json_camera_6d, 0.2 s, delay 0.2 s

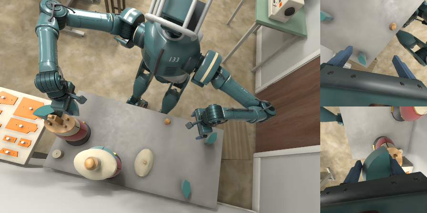R -378 -5 724, -14 34 93, -7 93 -36, 64. L 179 100 844, -15 34 93, -14 -94 32, 106. Base. Camera 1835, 15 -34 -93
{"right": {"position": [-0.378, -0.005, 0.724], "rotation": [0.987, 0.115, 0.109, -0.069, 0.932, -0.356], "gripper": 0.064}, "left": {"position": [0.179, 0.100, 0.844], "rotation": [-0.979, 0.083, -0.187, -0.141, -0.936, 0.322], "gripper": 0.106}, "base": [0.000, 0.000, 0.000]}

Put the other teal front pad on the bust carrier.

{"right": {"position": [-0.404, 0.021, 0.729], "rotation": [0.982, 0.160, 0.096, -0.115, 0.923, -0.367], "gripper": 0.052}, "left": {"position": [0.179, 0.100, 0.844], "rotation": [-0.979, 0.083, -0.187, -0.141, -0.936, 0.322], "gripper": 0.106}, "base": [0.000, 0.000, 0.000]}
